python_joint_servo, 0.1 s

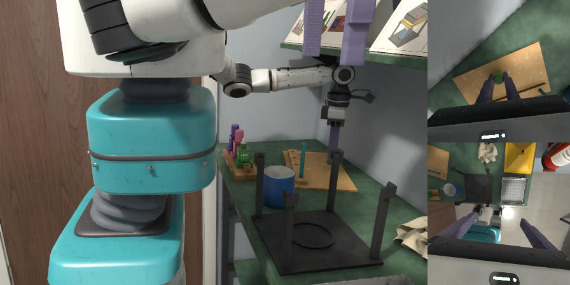R joints 103 32 -58 122 -57 115 -79, 278 -126 400, 0 0 -100, 0 -100 0, 128. L joints 43 40 -32 70 49 -97 -15, 530 398 48, 0 0 -100, -41 -91 0, 27. Torso joints 405. Base. Camera 101 -575 427, 6 95 -32, 100 -6 1
right.servo_j([1.798, 0.559, -1.004, 2.133, -0.992, 2.011, -1.377])
right.gripper.move(0.128)
left.servo_j([0.756, 0.690, -0.554, 1.215, 0.861, -1.690, -0.268])
left.gripper.move(0.027)
torso.move(0.405)
base.move(0.000, 0.000, 0.000)

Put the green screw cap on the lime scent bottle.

left.servo_j([0.658, 0.759, -0.514, 1.362, 0.900, -1.712, -0.218])
left.gripper.move(0.019)
